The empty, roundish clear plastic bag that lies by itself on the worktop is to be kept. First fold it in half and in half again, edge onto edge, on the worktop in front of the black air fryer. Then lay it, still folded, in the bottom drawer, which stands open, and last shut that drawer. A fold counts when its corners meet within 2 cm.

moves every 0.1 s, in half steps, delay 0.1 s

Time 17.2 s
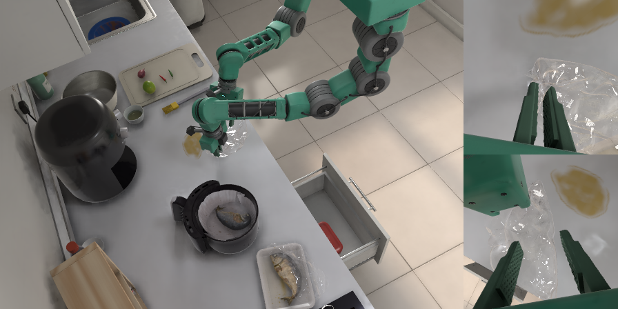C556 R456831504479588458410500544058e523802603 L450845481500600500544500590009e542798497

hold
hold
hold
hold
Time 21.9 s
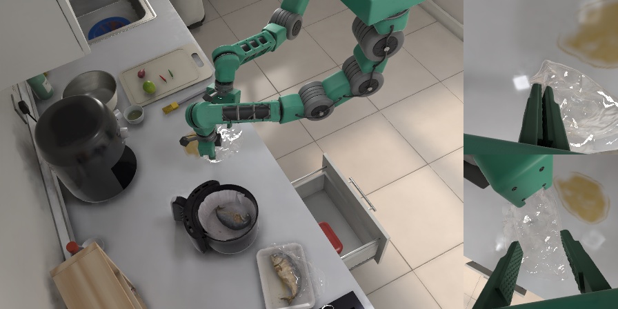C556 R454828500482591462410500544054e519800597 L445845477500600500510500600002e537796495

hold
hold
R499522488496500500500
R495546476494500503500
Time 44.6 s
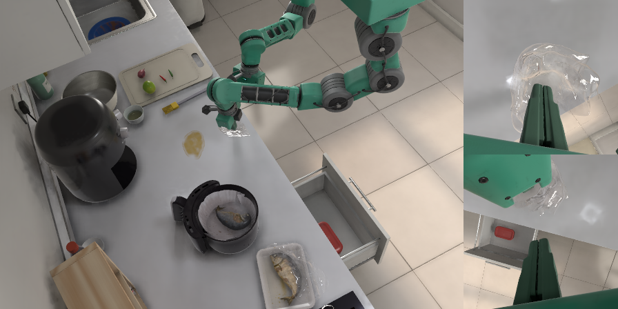C556 R476834528481594473419500559000e535809620 L464846511505599513538486592000e554798503

R473494441485500510500 L492480497517496492500
R475502445487500508500 L488480497517496494500
R478502452491500507500 L490484497519496494500
R484508468495500505500e493506489 L490504499523496491500e476486485
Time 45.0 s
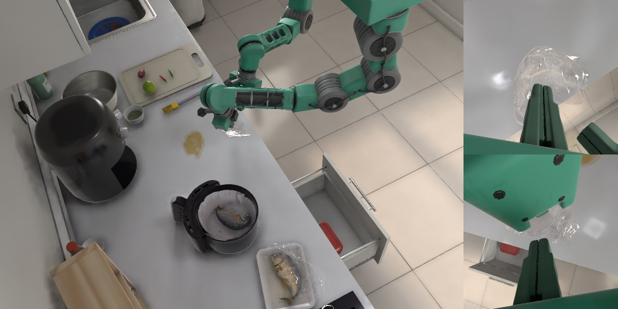C556 R470832516474590464419500559000e531811614 L462841510510596526534472590000e549795501

R489510479494500503500 L490524501527494491500
R495510491 L495528505525496491500
L498526504519498494500
L500520502510500497500
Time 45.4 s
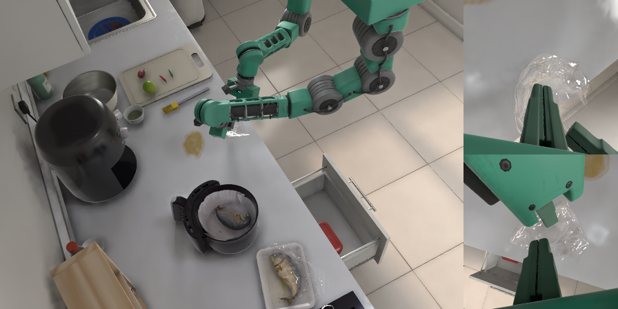C556 R468834511472588461419500559000e530812612 L460845511516588545528452583000e543794497

R502500500 L500516500
L500510500
hold
hold
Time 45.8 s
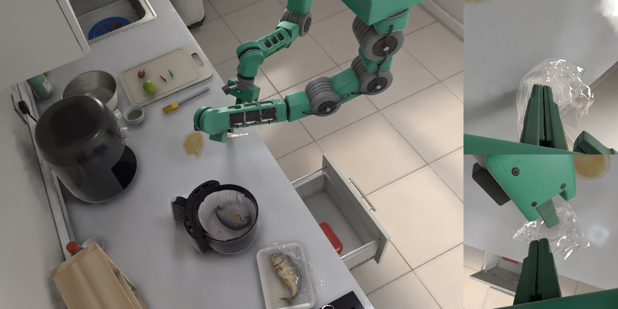C556 R468834511472588461419500559000e530812612 L460848511516587547528450582000e543794497

hold
hold
hold
R486494488 L500498502510500497500
R475492479 L500496502517500494500
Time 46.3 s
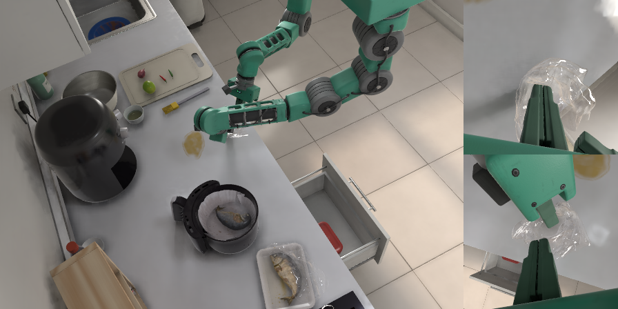C556 R468834511472588461419501559000e530812612 L460848511517586548528449582000e543794497

R480510480 L498496498512500497500
R491532495
R503544510 L504502504502500500500
R506542515
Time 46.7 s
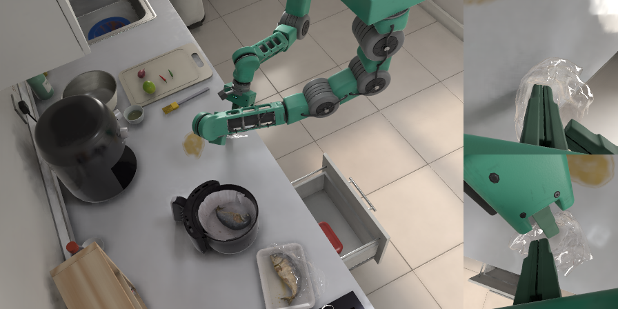C556 R464839508472588461419500559000e529812610 L460847511519582554526443578000e541794496

R508538519502500500500
R511532521
R510524519504500498500
R510520519507500495500 L500500500
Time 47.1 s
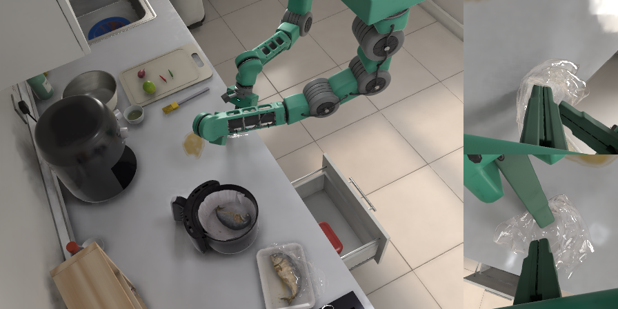C556 R466846512472588462419500559000e531813614 L460847511519582555526442577000e541794496

R506514515507500493500
R505512511509500493500 L498496498498500500500
R505510507515500490500 L495474493494500503500
R502506504518500486500 L492452483490500503500
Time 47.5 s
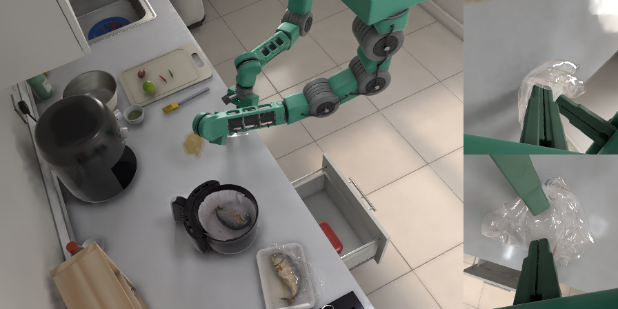C556 R468849515477592468419500559000e531813614 L460846511518582554526443578000e541793496

R500502502518500486500 L491446475484502504500
R502496504515500490500 L493452475483504506500
R507470511 L495456476483504506500
R511442521498500500500 L495460472483506506500
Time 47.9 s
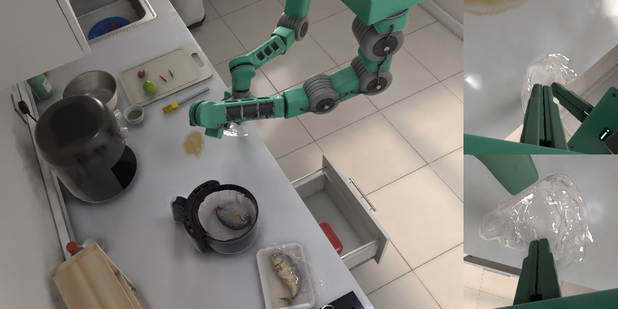C556 R468847516485597479419500559000e526811607 L458834505515589542530455584000e541788496

R510424533493500505500 L488462469479508509500
R511428541495500505500 L487470471479508509500
R509456527496500502500 L492484483486506504500
R501484508 L497496492494502501500
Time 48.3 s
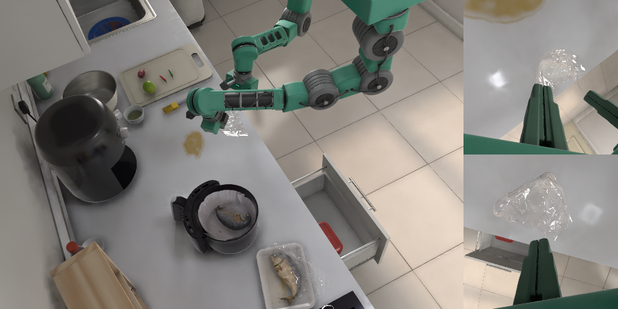C556 R471833523482595475419500559000e529810611 L456828499512595530537468587000e540785497

hold
L500498500
hold
hold
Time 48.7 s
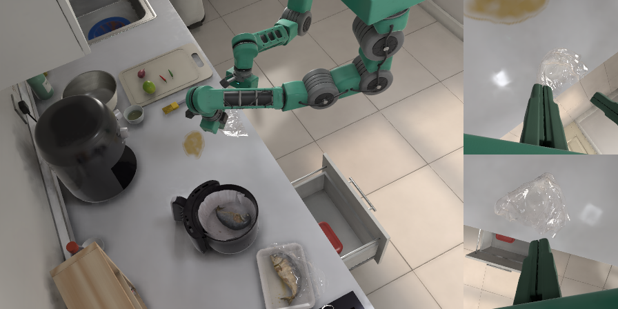C556 R470832523482595475419501559000e530810612 L456828499512595529537469588000e540784497

hold
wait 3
R498516498507498495500 L510482463491510505500
R493530495513494492500 L521464425483520510510
R491534489515492490500 L535458407479522513507
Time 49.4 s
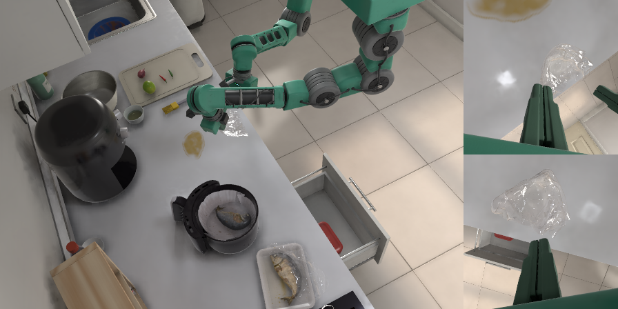C556 R470835523485596478418500558000e529810610 L457825494511597524542474587000e541783497

R491536493515492490500 L548466412479518513511
R494546497519490488500 L563472416482516514500
R496550496521488487500 L573476419484514516513e573532503
R498542496517490490500e483486474 L579478418484512518500e575550507
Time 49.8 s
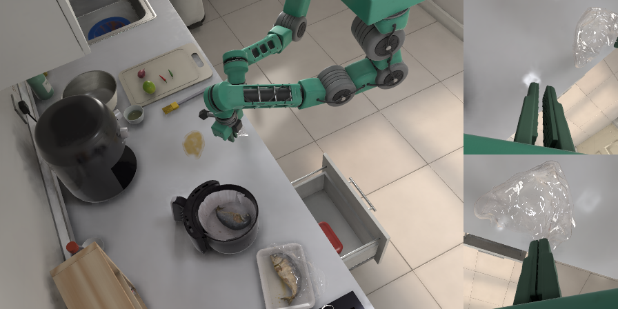C556 R468845521496600492414500551000e522809601 L471817473500600508556494582008e556784496

R500532500511494495500 L581480420484512518519
R500520502 L581478422484514518500
R502508500502498500500 L583482420484514518511
R498466496500490500500 L581478420484512518500
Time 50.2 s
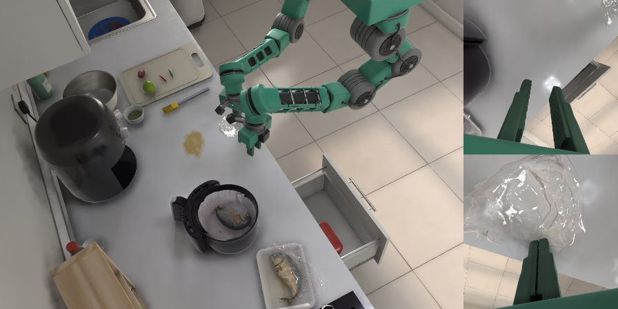C556 R468850521498600497412500548000e521807599 L486813458487599498563509577028e568790498

R491432493500482500510 L581478420482512518511
R483444490500474500509 L579478422482512518500
R478472488502470500514 L579478422484512518511
R478488486502468500500 L579476422484512518500
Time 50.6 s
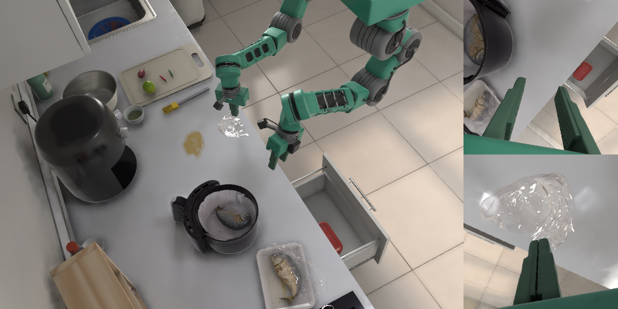C556 R466840520499600497406500534000e519804596 L504808441472595488567528569044e580794504

R478488482500468500521 L574476427486510518500
R476490485500466502500 L547486454489506511500
R476490485502466502520 L516496484
R476490485502468500500
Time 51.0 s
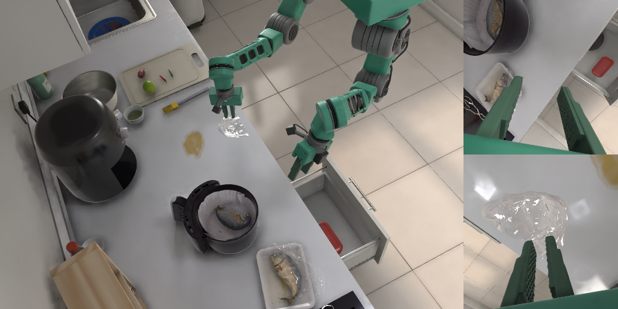C556 R461837516499600498400500510020e515801592 L516804428461590482567541561050e583797508

R476490485502468500512
R476490485500468500500
R476488485500468500509
R476488485500468502500 L500500500
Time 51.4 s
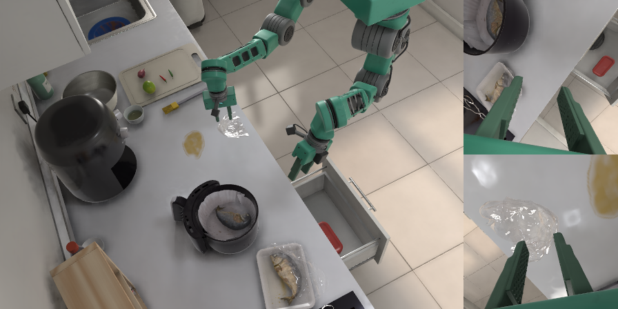C556 R455835513501600499402500482040e510796586 L516804429462591481568541561050e583797509

R478490484502468502509
R478492484502468500500
R478490486500470500500
R485492492500482500500
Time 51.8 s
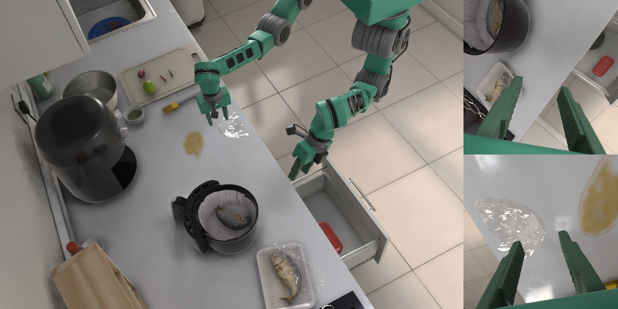C556 R450833509500600500409500459049e506793582 L516804428462591481567541561050e583797509

hold
hold
hold
hold
R500534500e504510504
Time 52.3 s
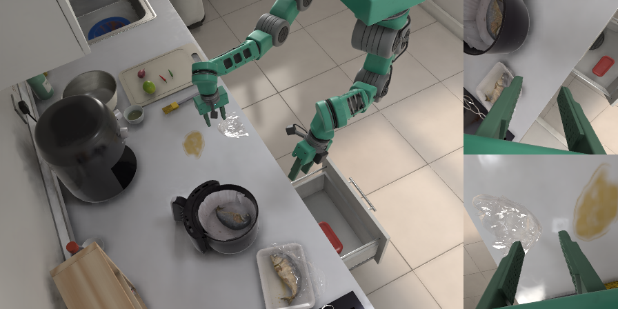C556 R450832509500600500410500457049e506792581 L516804429462591481568541561050e583797509

R500564500e507518509
R502568502
R500546498
R500530498
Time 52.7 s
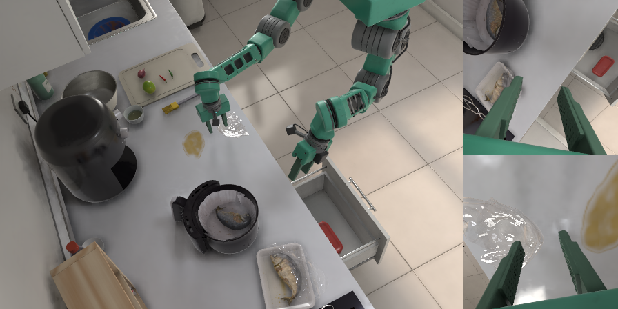C556 R450844509501600500410501457049e507795582 L516804429462591481567541561050e583797508

R502516500498500500490
R504510504
R509506505500500502480
R511504505
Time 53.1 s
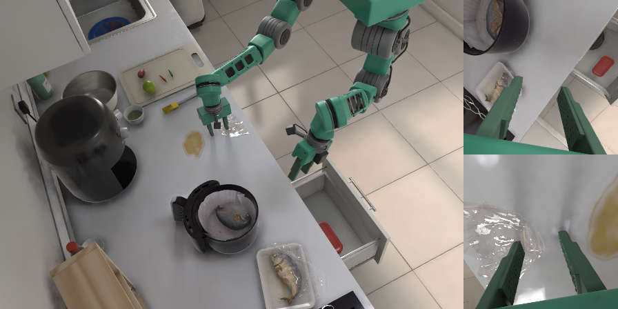C556 R450847509500600500410500457049e507797583 L516804429462591481568541561050e583797508

R511504505500500500471
R509504505
R509502505500500500476
R511504505
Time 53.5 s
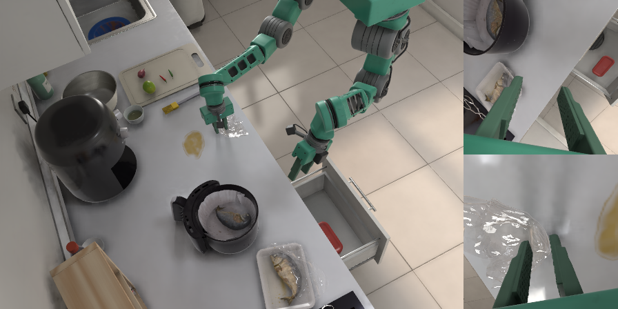C556 R453848510500600500410500457017e509798585 L516804428462591481568541561050e583797508

R513504505500500500491
R511504505500500500495
R511504505
hold
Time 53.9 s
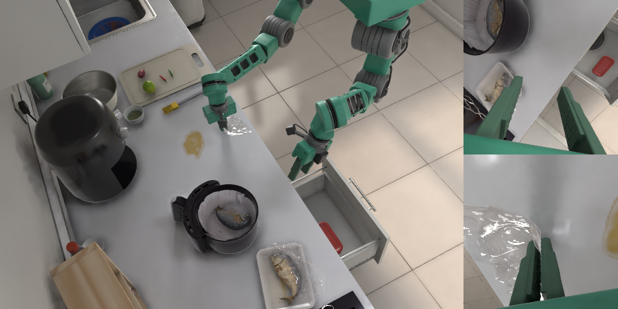C556 R455849511500600500410500457003e511799587 L516804428462591481568541561050e583797508

R502502502
hold
hold
hold
R502496500
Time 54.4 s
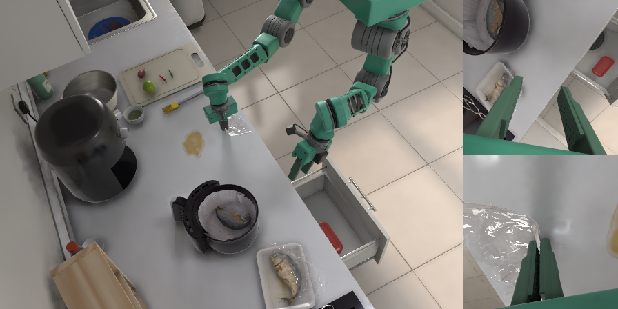C556 R455849512500600500410500457002e511799587 L516804429462591481568541561050e583797508

R504476502
R506452503
R513434507498500502500
R521426510498500504500
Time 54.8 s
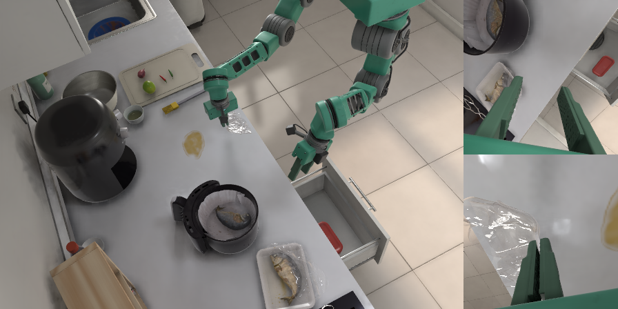C556 R457840512499600499410499457002e512797587 L516804428462591481567541561050e583797508

R528422513499500506500
R526424513498500504500
R515452508498500502500
hold
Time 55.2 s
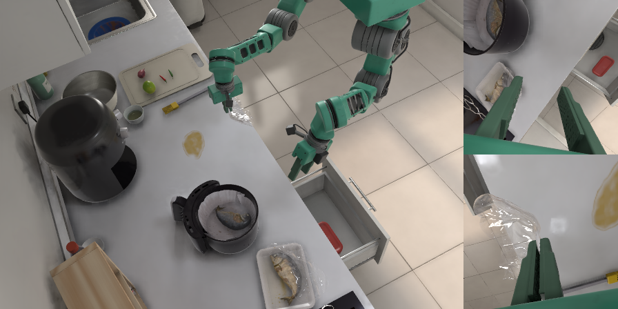C556 R462826515495600497410495457002e515794590 L516804429462591481568541561050e583797508

hold
hold
hold
hold
